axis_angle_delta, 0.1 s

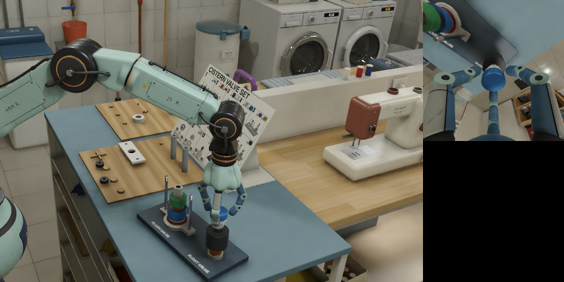R 528 -325 156, 0 0 -100, 43 -90 0, 53, tips 0 -34 146, 30 17 147, -30 17 146. Base. Camera 73 -1218 902, 37 79 -48, 92 -39 6

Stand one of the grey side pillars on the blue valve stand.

position: 0.0 0.0 0.4; gripper: 5.3; thumb: 0.0 0.0 0.0; index: 0.0 0.0 0.0; middle: 0.0 0.1 0.0
base: 0.0 0.0 0.0
